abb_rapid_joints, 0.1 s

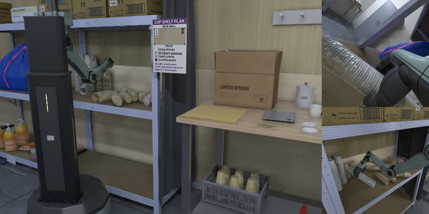R joints 14 42 71 61 -106 -92, 713 44 957, 24 33 -91, -12 94 31, 61, tips 21 16 149, 27 96 150, 5 96 149, -17 96 145. Torso joints 603. Base. Camera -1814 -900 1326, 97 11 -23, 11 -99 -1
MoveAbsJ [13.6,41.5,70.8,60.6,-106.1,-92.2], vmax, fine, tool0;
g_MoveTo 61.0;
Set_thumb [20.8,16.2,148.8];
Set_index [26.5,96.3,150.0];
Set_middle [4.9,96.2,149.5];
Set_ring [-16.5,96.1,144.8];
Set_torso [603.4];
Set_base [0.0,0.0,0.0];

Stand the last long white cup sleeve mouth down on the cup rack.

MoveAbsJ [14.2,40.2,76.7,63.8,-104.0,-95.2], vmax, fine, tool0;
g_MoveTo 46.3;
Set_thumb [20.8,57.2,138.8];
Set_index [27.2,71.6,145.2];
Set_middle [5.1,83.8,146.6];
Set_ring [-15.9,90.4,144.5];
